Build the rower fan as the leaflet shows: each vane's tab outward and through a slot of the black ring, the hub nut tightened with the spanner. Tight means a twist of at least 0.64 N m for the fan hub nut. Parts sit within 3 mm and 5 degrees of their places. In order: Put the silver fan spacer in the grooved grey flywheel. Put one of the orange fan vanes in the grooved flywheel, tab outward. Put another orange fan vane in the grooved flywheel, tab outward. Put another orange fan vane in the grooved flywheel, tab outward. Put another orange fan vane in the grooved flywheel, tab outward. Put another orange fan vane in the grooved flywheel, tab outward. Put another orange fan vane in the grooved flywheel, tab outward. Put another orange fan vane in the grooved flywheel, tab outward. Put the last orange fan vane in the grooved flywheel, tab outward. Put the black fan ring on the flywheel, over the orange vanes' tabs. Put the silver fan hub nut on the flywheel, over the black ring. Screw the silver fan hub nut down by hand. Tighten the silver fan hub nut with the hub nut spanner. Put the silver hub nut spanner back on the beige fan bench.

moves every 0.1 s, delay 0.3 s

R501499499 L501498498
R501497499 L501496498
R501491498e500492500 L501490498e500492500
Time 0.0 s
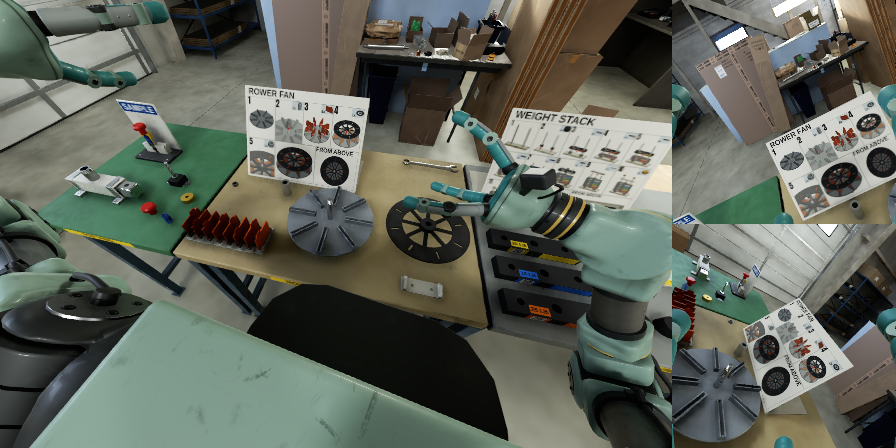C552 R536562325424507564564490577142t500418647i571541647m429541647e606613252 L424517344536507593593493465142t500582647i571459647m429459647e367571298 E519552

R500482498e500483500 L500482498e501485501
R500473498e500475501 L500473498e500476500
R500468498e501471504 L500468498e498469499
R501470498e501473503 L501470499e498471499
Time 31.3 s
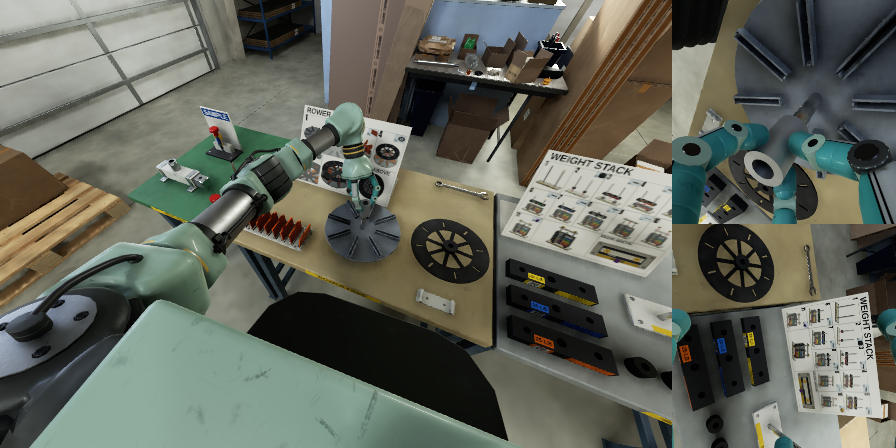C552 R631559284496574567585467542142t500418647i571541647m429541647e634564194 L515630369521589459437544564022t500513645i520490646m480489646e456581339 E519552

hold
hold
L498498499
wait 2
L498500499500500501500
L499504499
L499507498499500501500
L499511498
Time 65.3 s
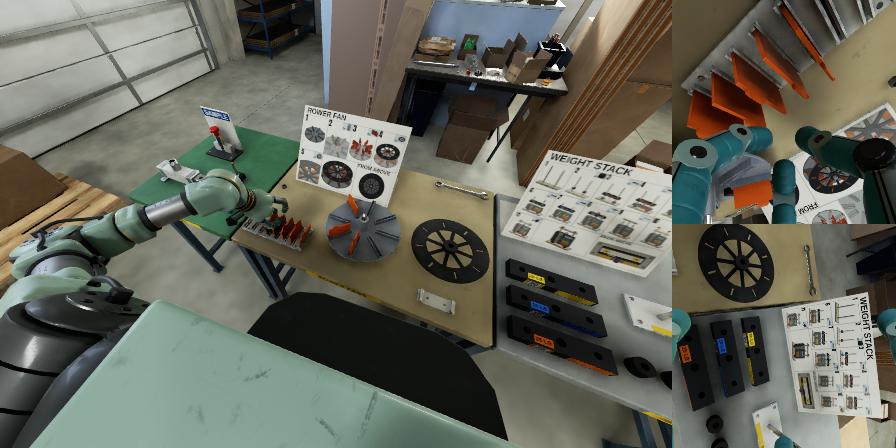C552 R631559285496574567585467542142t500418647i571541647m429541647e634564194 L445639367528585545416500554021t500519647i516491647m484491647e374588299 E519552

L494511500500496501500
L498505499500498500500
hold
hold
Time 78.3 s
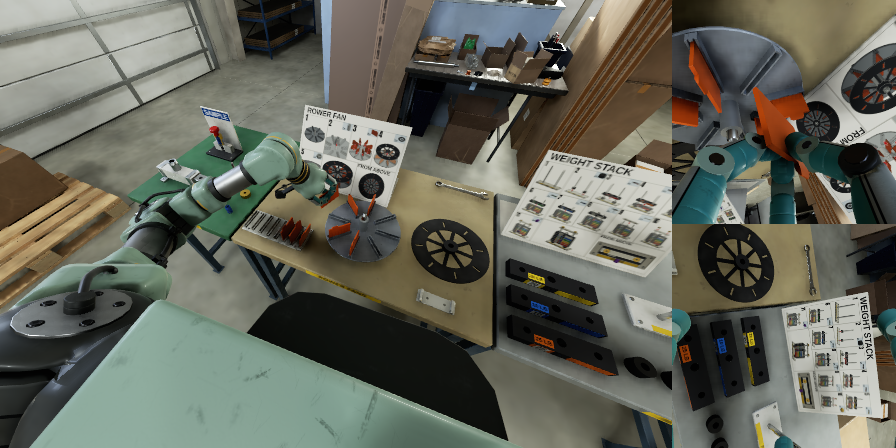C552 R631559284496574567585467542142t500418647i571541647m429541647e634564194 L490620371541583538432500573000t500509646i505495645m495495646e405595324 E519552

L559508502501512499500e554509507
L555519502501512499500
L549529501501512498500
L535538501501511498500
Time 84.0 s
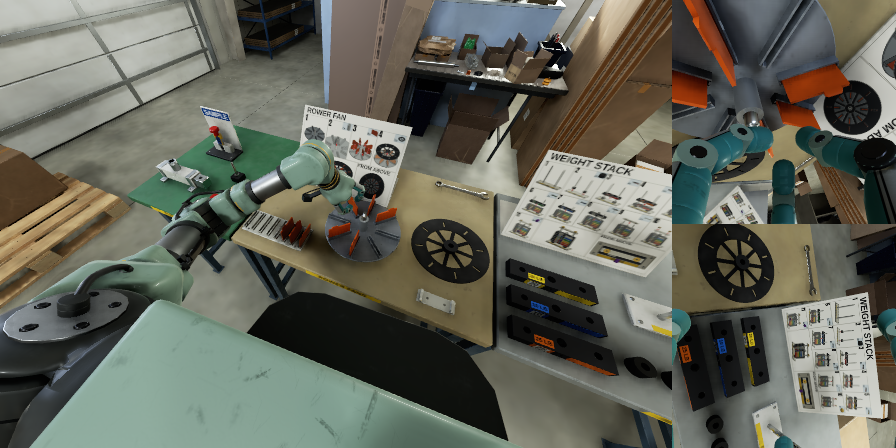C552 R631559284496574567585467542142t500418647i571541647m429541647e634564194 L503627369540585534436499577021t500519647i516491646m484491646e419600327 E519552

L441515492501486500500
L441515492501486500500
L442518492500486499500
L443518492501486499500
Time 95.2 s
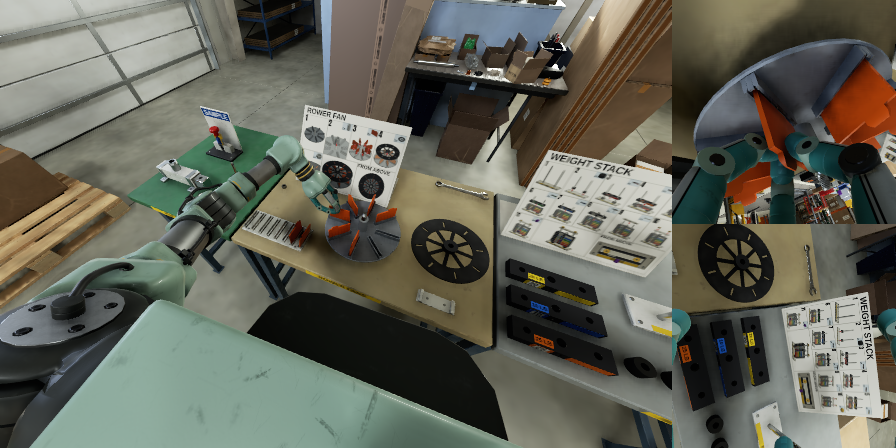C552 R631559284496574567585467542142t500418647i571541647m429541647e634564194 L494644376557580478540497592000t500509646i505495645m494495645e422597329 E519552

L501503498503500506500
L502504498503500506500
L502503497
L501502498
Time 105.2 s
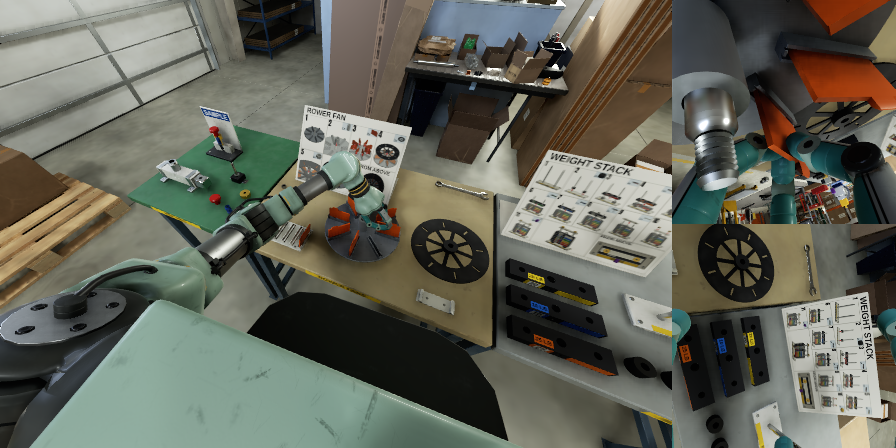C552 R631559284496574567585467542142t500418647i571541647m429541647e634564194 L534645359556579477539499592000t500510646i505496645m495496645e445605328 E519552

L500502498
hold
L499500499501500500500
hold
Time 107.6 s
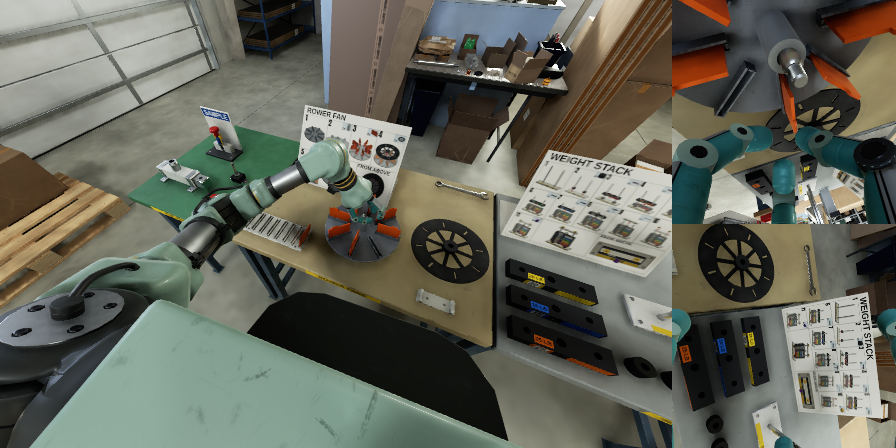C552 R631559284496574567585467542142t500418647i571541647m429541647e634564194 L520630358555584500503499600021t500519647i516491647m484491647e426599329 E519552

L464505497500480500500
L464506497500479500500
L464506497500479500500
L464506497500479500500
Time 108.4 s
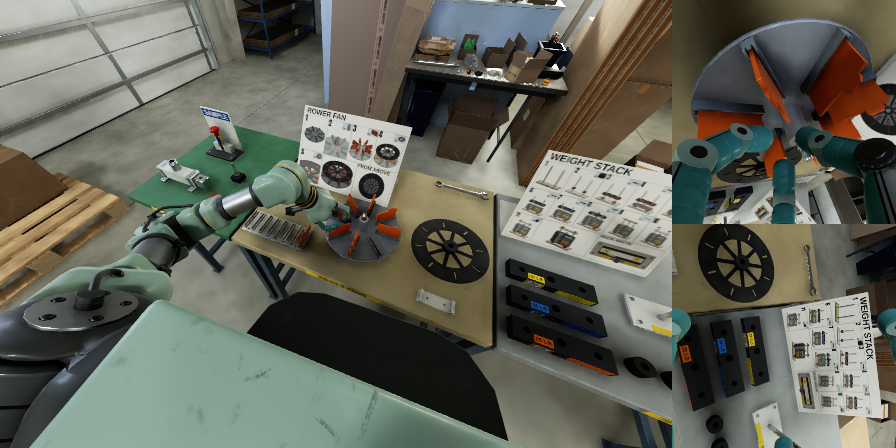C552 R631559284496574567585467542142t500418647i571541647m429541647e634564194 L492634357547584528448500586021t500519647i516491647m484491647e399601316 E519552

L465509498500479500500
L466511498500479500500
L467512497500479500500
L471514498500481500500
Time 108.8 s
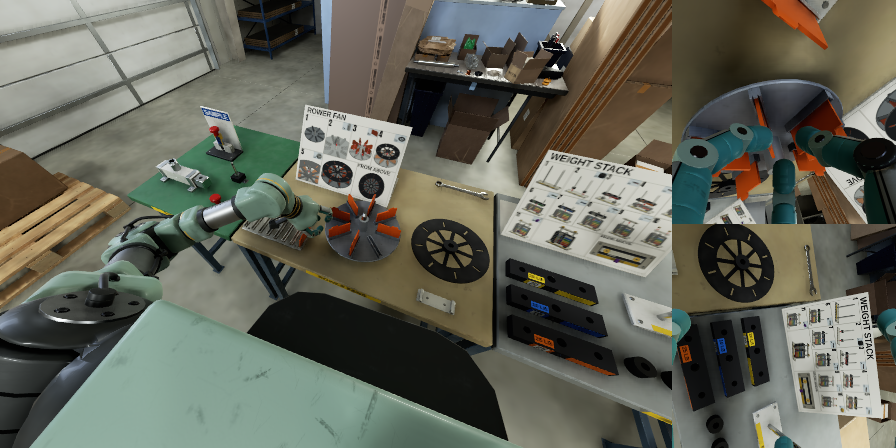C552 R631559285496574567585467542142t500418647i571541647m429541647e634563194 L481636356539584538430500571021t500519647i516491647m484491647e393601311 E519552

L476515498500483501500
L484515498500488501500
L491513498500492500500
L496508499
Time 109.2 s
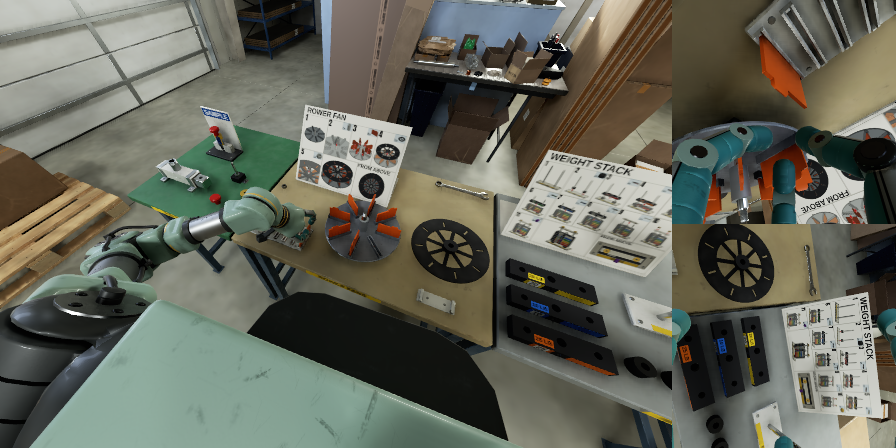C552 R631559285496574567585467542142t500418647i571541647m429541647e634563194 L469641356528584547414501551021t500519647i516491647m484491647e387602305 E519552

hold
hold
hold
L505506503
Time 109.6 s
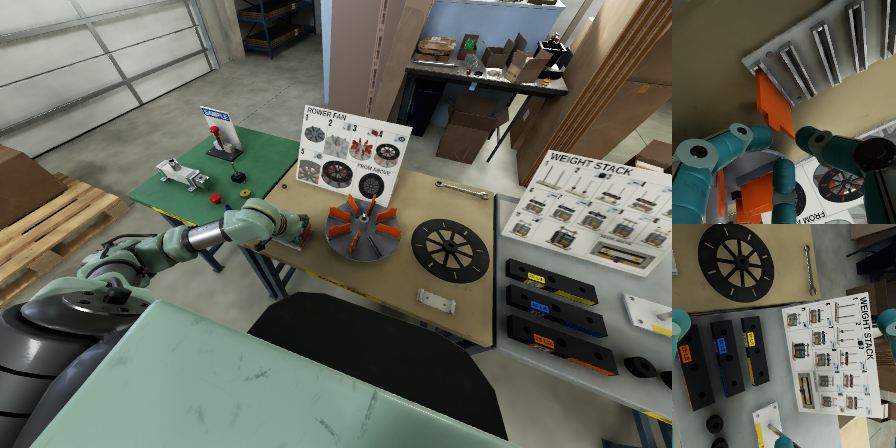C552 R631559285496574567585467542142t500418647i571541647m429541647e634563194 L464646356522584550408500540021t500519647i516491647m484491647e386604301 E519552

L509514506499500501500
L509521506
L504521504t500496500i496502500m504502500
L498518502t500495500i495503500m505503500
L493512502t500495500i495503500
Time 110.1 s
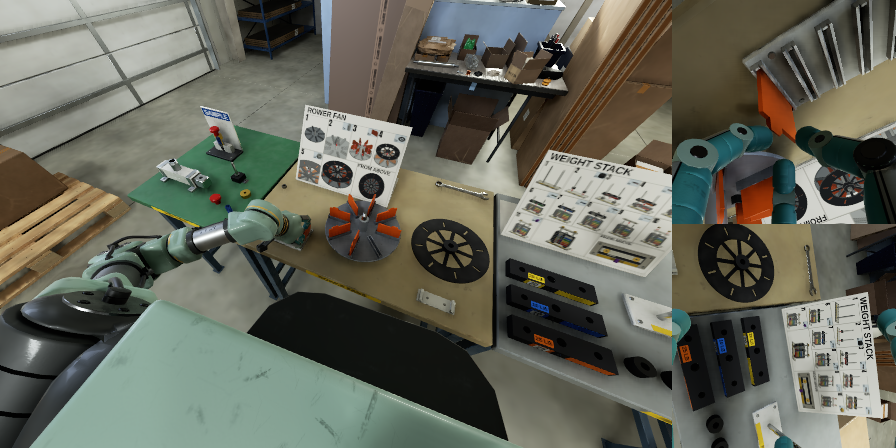C552 R631559285496574567585467542142t500418647i571541647m429541647e634563194 L466649357521584549408500540021t500519647i516491647m484491647e388606302 E519552

L493505502501500500500t500495500i495503500m505503500
Lt500495500i495503500m505503500
Lt500495500i494503500m505503500
Lt500500499i494503499m501501499
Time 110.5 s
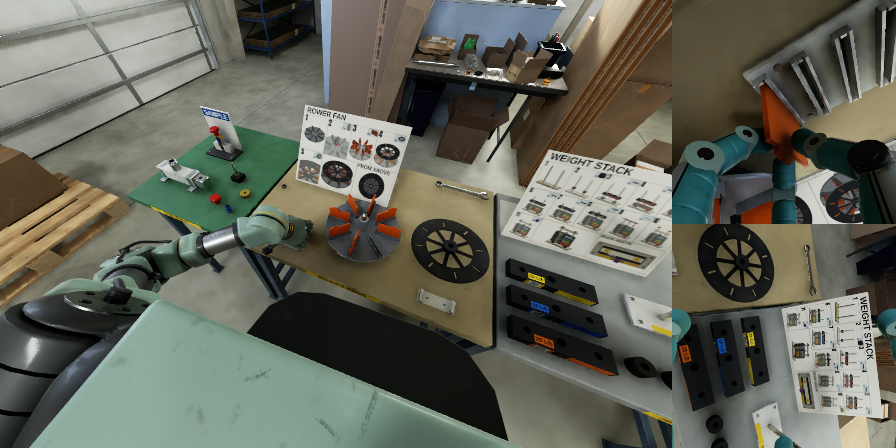C552 R631559285496574567585467542142t500418647i571541647m429541647e634563194 L466656358521585549408500540012t500514647i512493647m488493647e390608301 E519552

Lt500495497i493504496m506504496
L499498499t500486492i484511488m517511488
L500487499500499500500t500477487i477515480m525515481
L501473499500497499500t500475485i475516478m526516478
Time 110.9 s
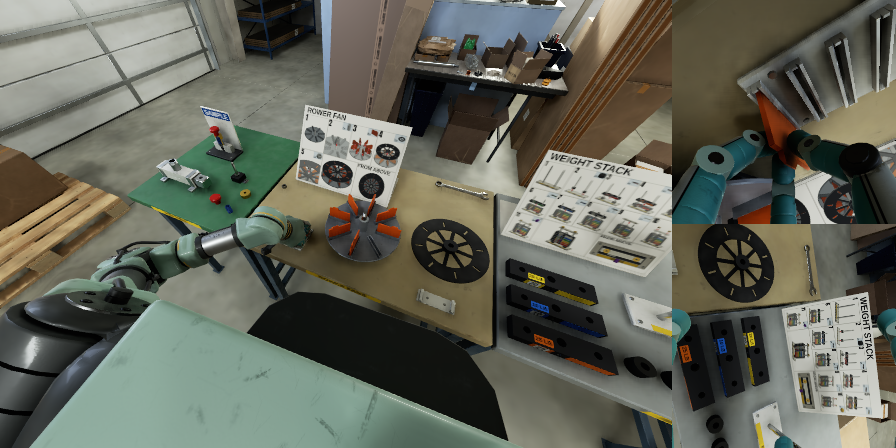C552 R631559285496574567585467542142t500418647i571541647m429541647e634563194 L466656359521585549408499540005t500512648i508494648m491494648e389608300 E519552

L506456498501492499500t500476485i476516479m525516479e512498515
L513447496501487499500i476517479m526516478
L527447492501483500500
L537453490502482500500
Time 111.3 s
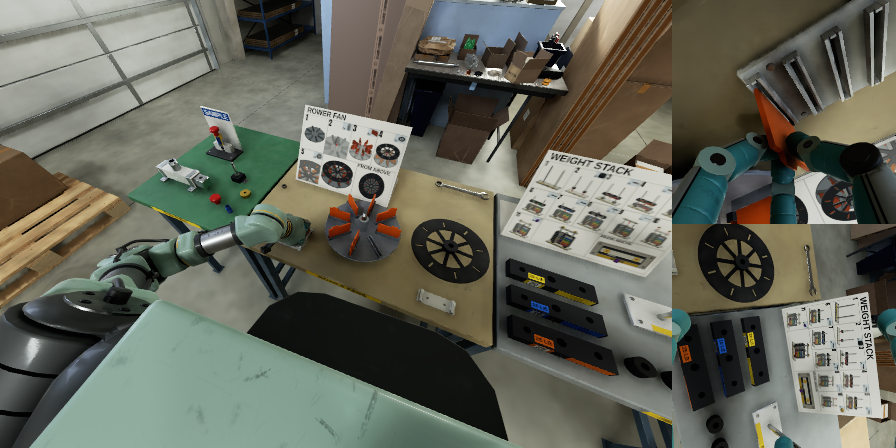C552 R631559285496574567585467542142t500418647i571541647m429541647e634563194 L466653359520585549408500538000t500510646i505496646m494496646e390607301 E519552

L546464488502484500500t500478486i475516478
L548474488502485500500
L551483487502486500500e565478544
L553488487502485500500e564458549
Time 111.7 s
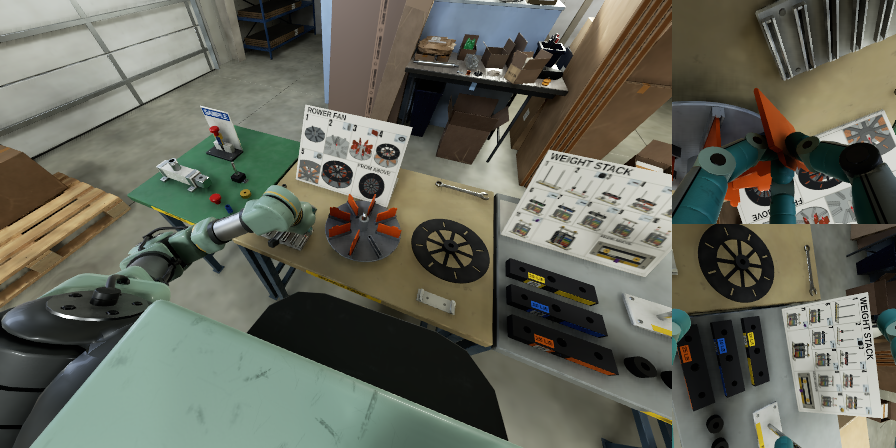C552 R631559285496574567585467542142t500418647i571541647m429541647e634563194 L474634357511584553402500520000t500509646i505496646m495496645e403609312 E519552

L556492486502484500500e567442551
L558497485502483500500e578435543
L559502484502482500500e585436530
L559507484502482500500e587446513
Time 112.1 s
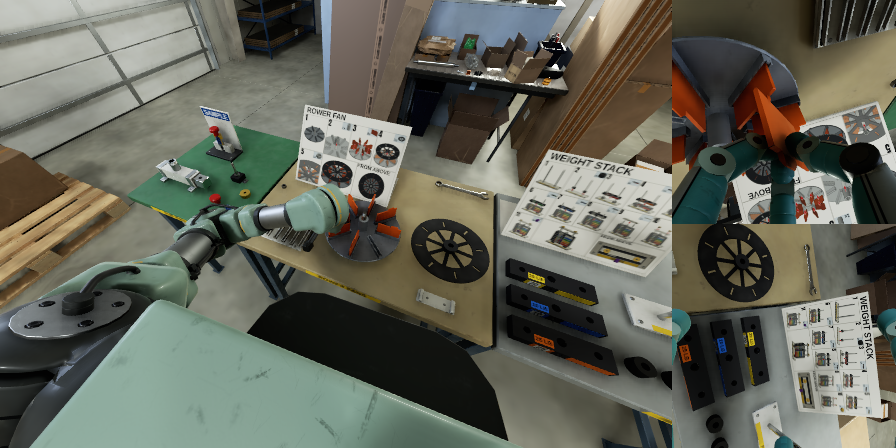C552 R631559285496574567585467542142t500418647i571541647m429541647e634563194 L492627352501582557400500502000t500510646i505496646m495496645e426603327 E519552

L555513484501483500500e581463498
L544523487501485500500e565483489
L529529491501488499500e545504485
L514528495500493499500
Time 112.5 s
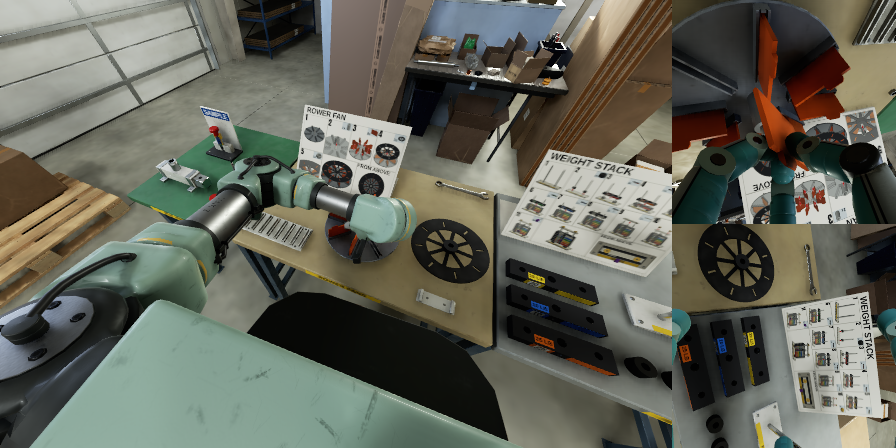C552 R631559284496574567585467542142t500418647i571541647m429541647e634563194 L514628347487580558402499480000t500510646i505496646m495496645e456579340 E519552

L504521498500497499500
L499511499
hold
hold
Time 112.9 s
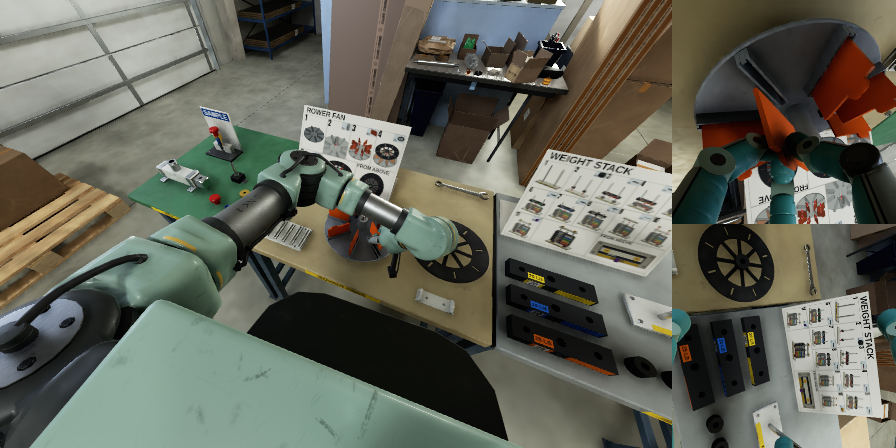C552 R630559285496574567585467542142t500418647i571541647m429541647e633563194 L526638344477579557407499464000t500510646i505496646m495496645e475577336 E519552

hold
hold
L498499499
L497500500499500501500
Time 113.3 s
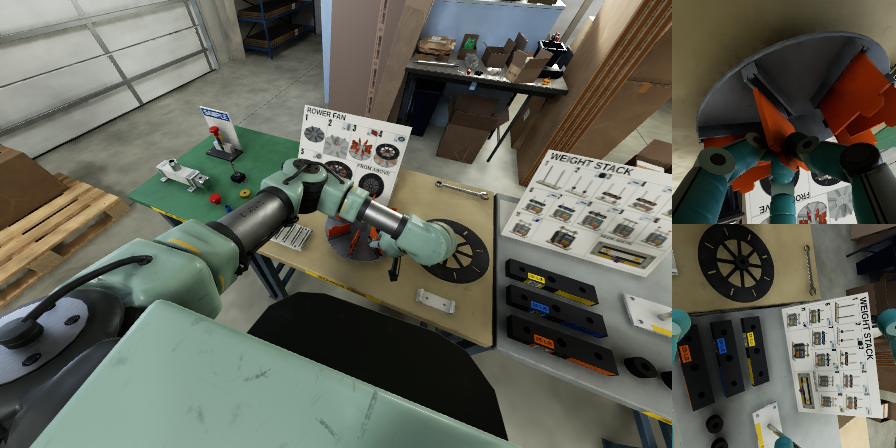C552 R631559284496574567585467542142t500418647i571541647m429541647e634563194 L527641343477579556407500463000t500510646i505496646m495496645e476579334 E519552

L497502500499499502500
L497503499
L498504499
L499504498
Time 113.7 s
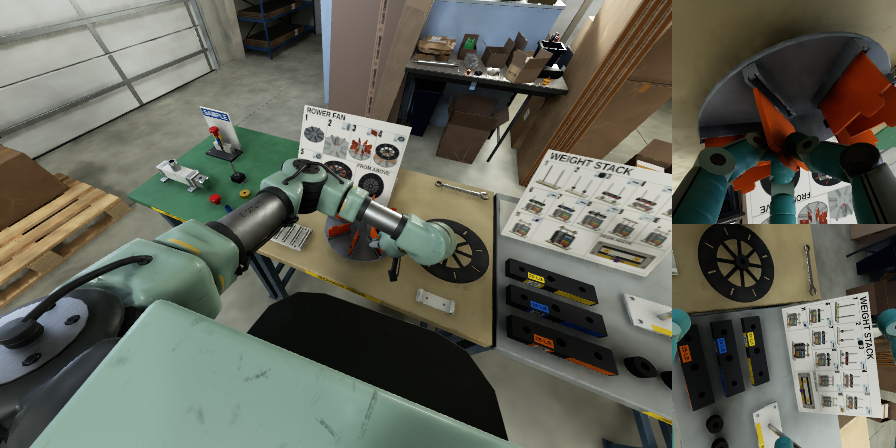C552 R631559284496574567585467542142t500418647i571541647m429541647e633563194 L527641344477580556407499463000t500510646i505496646m495496645e476580334 E519552

L499504498
L500503497
L499501497499500500500
L499501498497500499500
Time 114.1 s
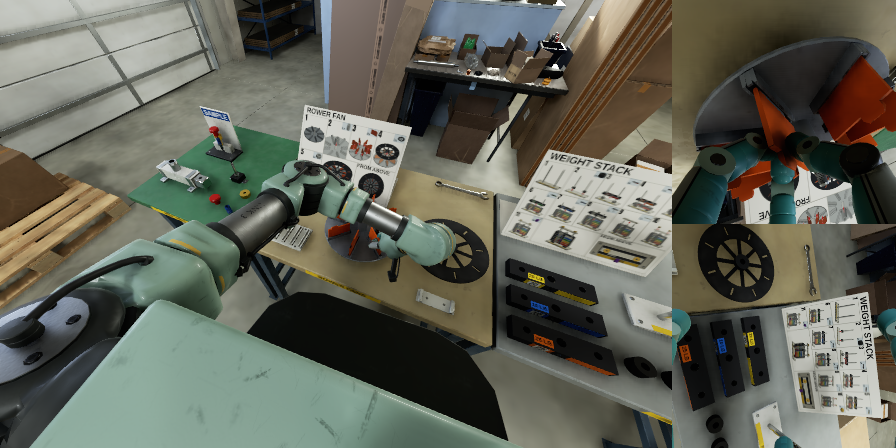C552 R631559284496574567585467542142t500418647i571541647m429541647e633563194 L526643343475579556407498463000t500510646i505496646m495496645e476581334 E519552

L498501500495500498500
L497503502494500497500
L497503503495500498500
L498504502496500498500
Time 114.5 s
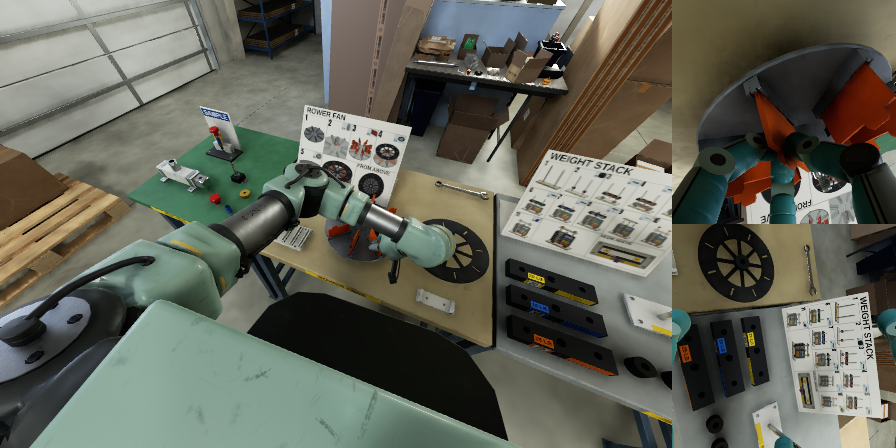C552 R631559284496574567585467542142t500418647i571541647m429541647e633563194 L527644343476580555407497463000t500510646i505495646m495496645e476582334 E519552

L499503501
hold
hold
hold
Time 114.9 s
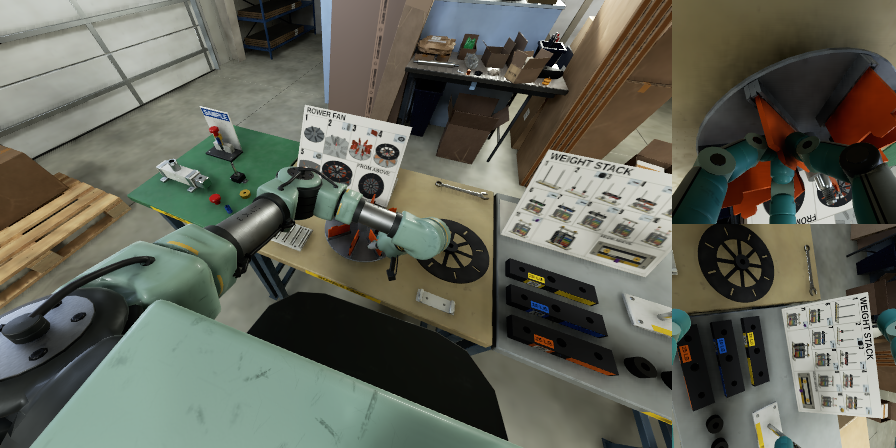C552 R631559284496574567585467542142t500418647i571541647m429541647e634563194 L526646344478584549407497463000t500510646i505495646m495496645e473584334 E519552

Lt500486492i484510488m516510488
L500498499t500498499i497502499m503502499
Lt500501500i501500500m499499500
L500496499t500502500i502499500m498499500
L499485499t500503499i503499499m497499499
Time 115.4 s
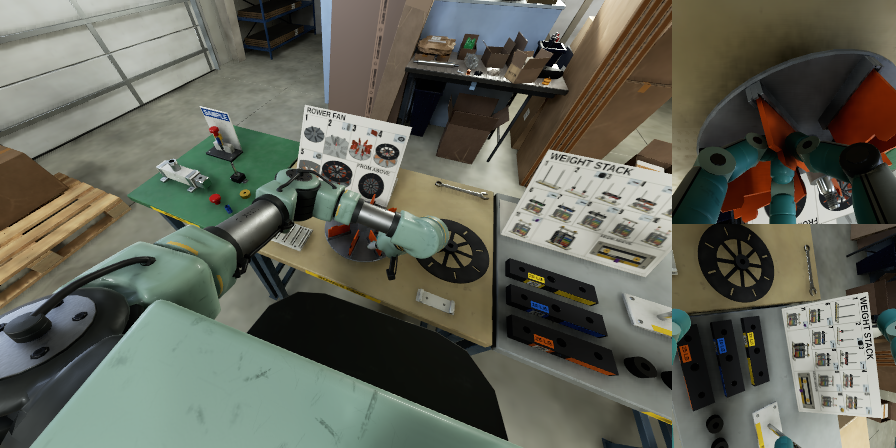C552 R631559284496574567585467542142t500418647i571541647m429541647e633563194 L526647344478585548407498463000t500510646i505495646m495495645e472585334 E519552

L497472500t500505499i506497499m494497499e501481507
L491459503501500499500t500508499i508496500m493497500e495470512
L483452505501500497500t500505500i507497501m493497501e484463516
L473449510502500496500t500502501e471458519
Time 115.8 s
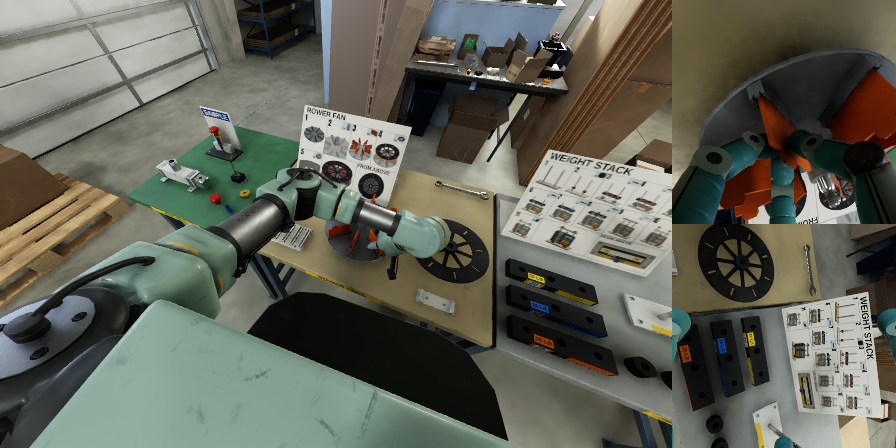C552 R631559284496574567585467542142t500418647i571541647m429541647e633563194 L527645344478585548407497463006t500513647i507494646m492494646e472584334 E519552

L464449513502501495500e460461518
L459451515501501494500i501500500e451467515
L457451515501500494500i501500500e449469511
L456452515501500494500
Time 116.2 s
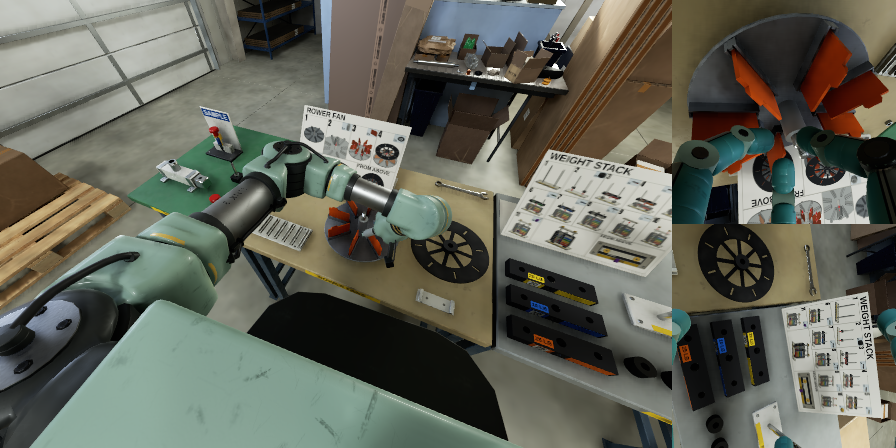C552 R631559284496574567585467542142t500418647i571541647m429541647e633563194 L522629346481585550407501463020t500519646i515491646m485491646e467570340 E519552

L456453516502500495500
L456454516502500495500
L456455516502500495500e445481495
L455455516502500494500e444486491
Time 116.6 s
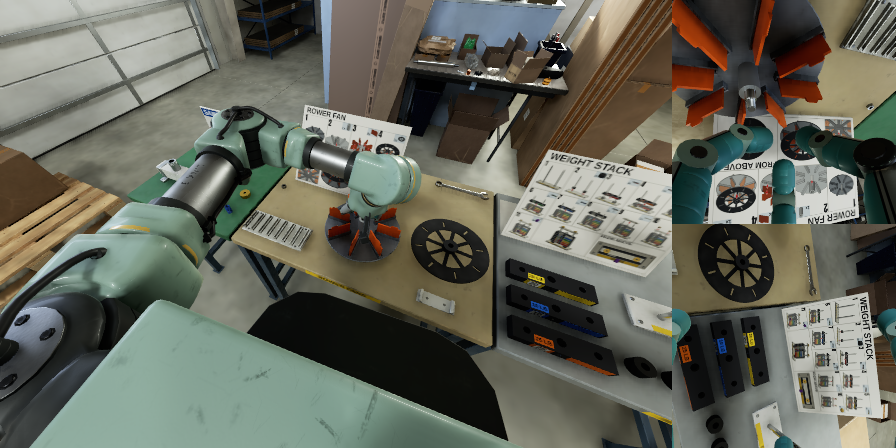C552 R631559284496574567585467542142t500418647i571541647m429541647e634563194 L507611352488585551407509464021t500519647i516491647m484491646e448558344 E519552

L454455516501501494500e443489487
L454453517502501494500e445489484
L454455516502500495500e449494483
L455454516502500494500e453493480
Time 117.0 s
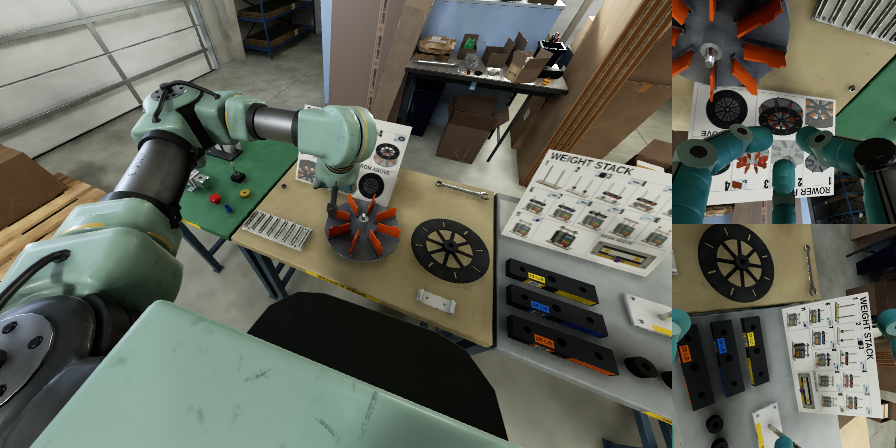C552 R631559284496574567585467542142t500418647i571541647m429541647e634563194 L489592359496584554408518465021t500519647i516491647m484491646e420548342 E519552

L456455516501500494500e456493479
L458459515501500494500e461496479
L461459514502500495500e468495481
L468467511502501496500e477498485
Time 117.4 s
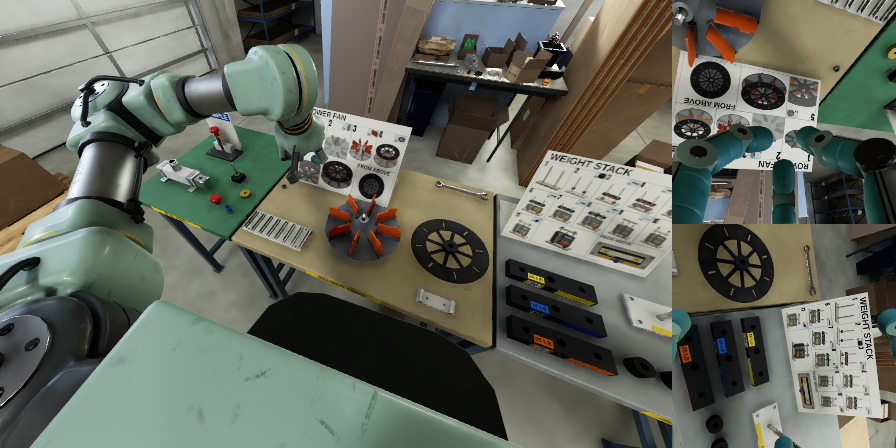C552 R631559284496574567585467542142t500418647i571541647m429541647e634564194 L475578364502583555409524466021t500519647i516491647m484491646e406546337 E519552

L476476508
L487486504
hold
L498498500
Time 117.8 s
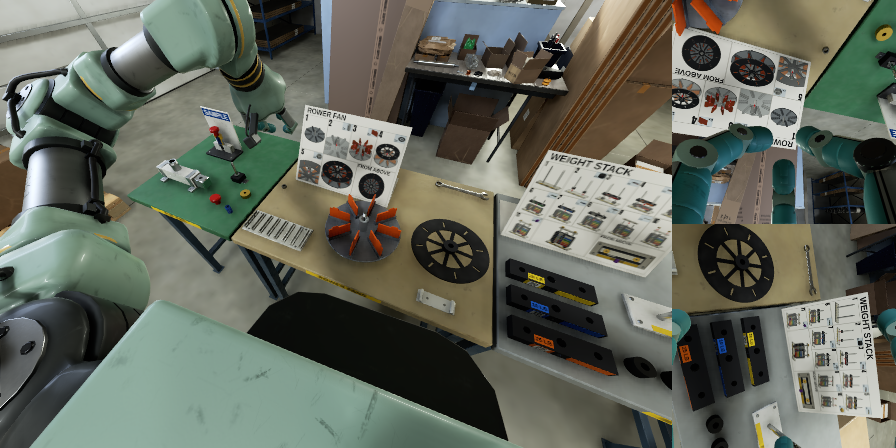C552 R631559284496574567585467542142t500418647i571541647m429541647e634564194 L461564370508582557411531467021t500519647i516491647m484491646e393544329 E519552

hold
L499499499
hold
B507504500
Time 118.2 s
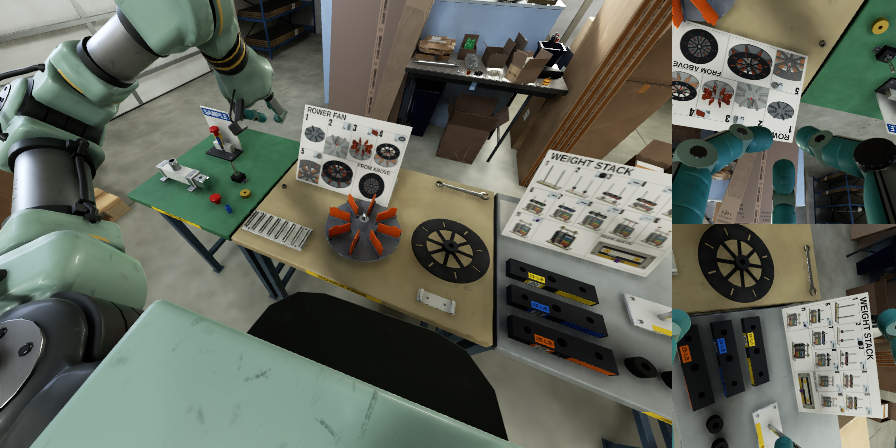C552 R631559285496574567585467542142t500418647i571541647m429541647e634563194 L458560371509582557411532468021t500519647i516491647m484491646e391543328 E519552

B518510500
B531517500
L497504508499500499500 B541523501
B547526501
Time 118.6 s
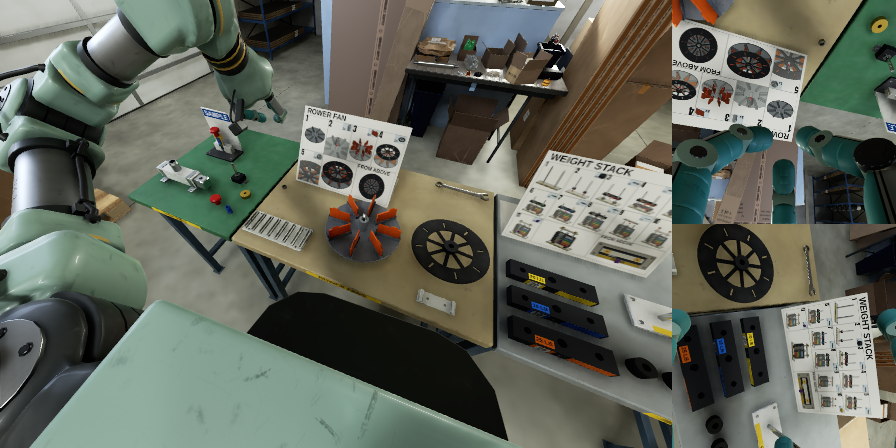C552 R631559285496574567585467541142t500418647i571541647m429541647e634563195 L458559372509581557411532468021t500519647i516491647m484491646e391543329 E519552

B547526501
B543524501
B536520501
B525514500
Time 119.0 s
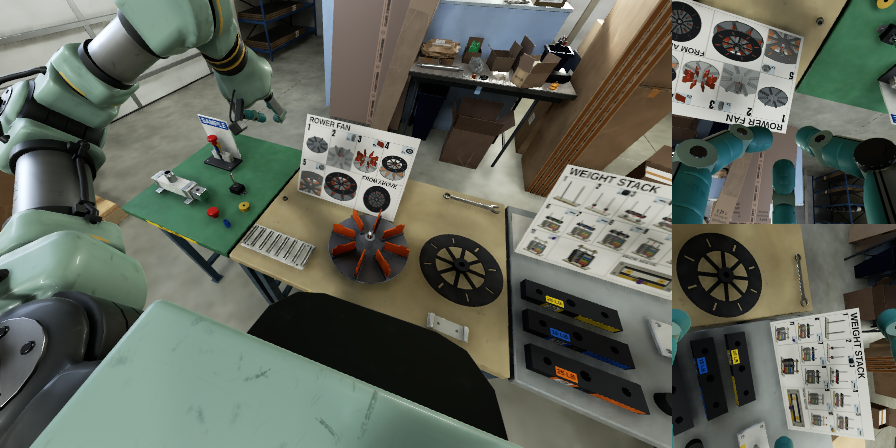C552 R631559285496574567585467542142t500418647i571541647m429541647e635563191 L458560372509582557411532468021t500519647i516491647m484491646e391544324 E519552

hold
hold
hold
hold
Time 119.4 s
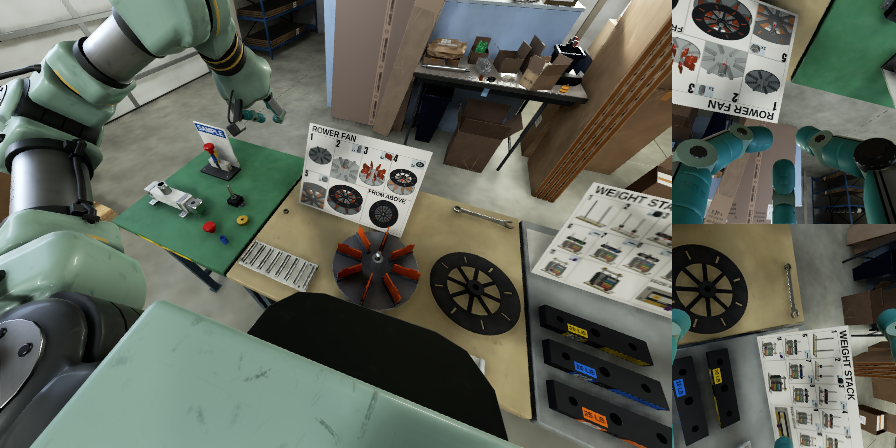C553 R631559283496575567585467542142t500418647i571541647m429541647e635564191 L458561370509582557411532468021t500519647i516491647m484491646e391543324 E519552

hold
hold
hold
hold
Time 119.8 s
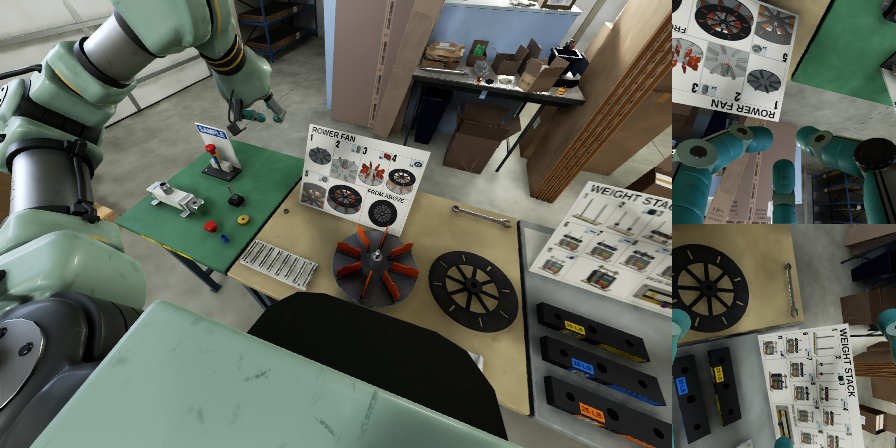C552 R631559285496574567585467541142t500418647i571541647m429541647e634564196 L458559371509581557411533468021t500519647i516491647m484491646e390543329 E519552

hold
hold
hold
hold
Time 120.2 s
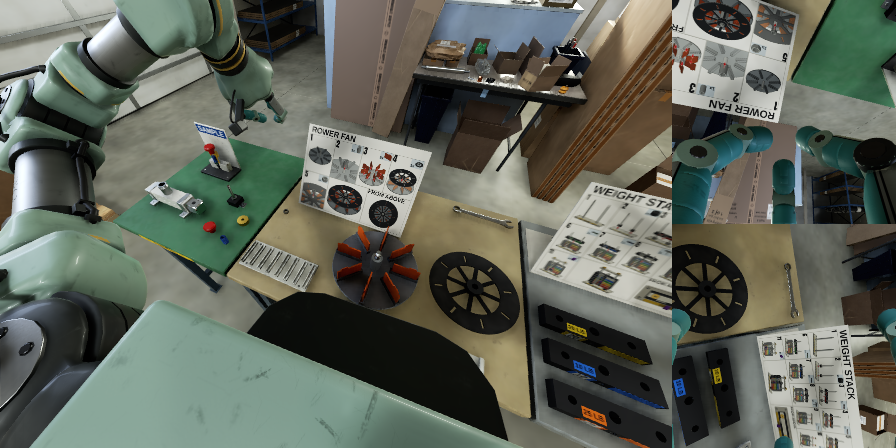C552 R631559284496574567585467542142t500418647i571541647m429541647e634563193 L458560371509582557411532468021t500519647i516491647m484491646e391543327 E519552

hold
R498499500
R495499501501499502500
R492500503503498504500
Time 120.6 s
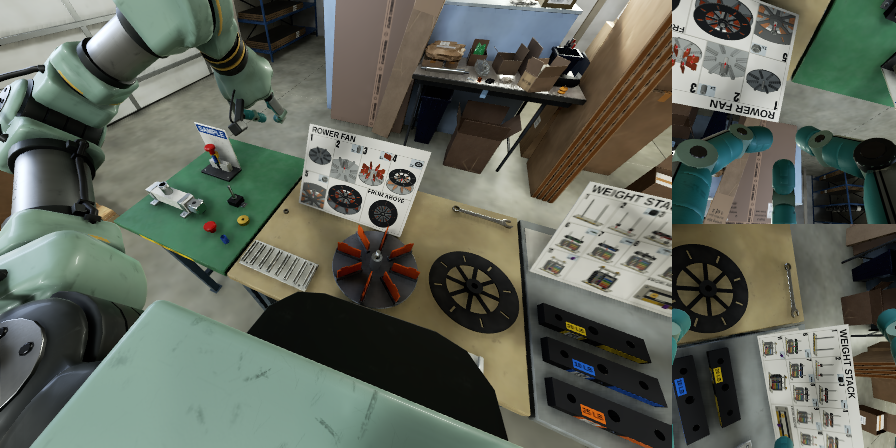C552 R631559285496574567585467542142t500418647i571541647m429541647e634563194 L458560371509582557411532468021t500519647i516491647m484491646e391543328 E519552

R489501506504498506500
R486501509505497508500e499505500
R482501511505497510500
R479501513506496513500
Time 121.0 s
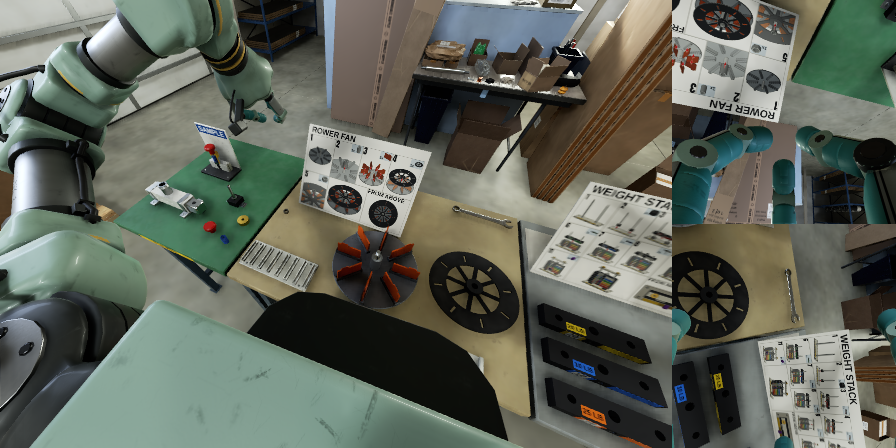C552 R630559286493573568585469542142t500418647i571541647m429541647e634564194 L458560371509582557411532468021t500519647i516491647m484491646e391543327 E519552

R475501514507496516500e499512503
R472498515508496519500e499513503
R470496515509496522500e498514502
R468492516510496525500e498515505
